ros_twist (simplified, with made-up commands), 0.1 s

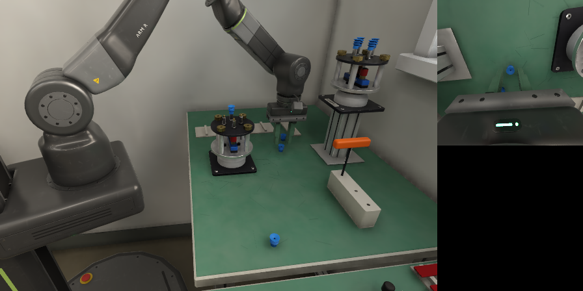R 627 -82 863, -1 -1 -100, -93 37 1, 31. Base. Camera 119 -612 1259, 40 76 -51, 88 -47 -1

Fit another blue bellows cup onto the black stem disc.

twist: {linear: {x: 0.004, y: 0.000, z: -0.013}, angular: {x: 0.00, y: 0.00, z: 0.00}}
gripper: {position: 0.031}
cmd_vel: {linear: {x: 0.000, y: 0.000}, angular: {z: 0.00}}
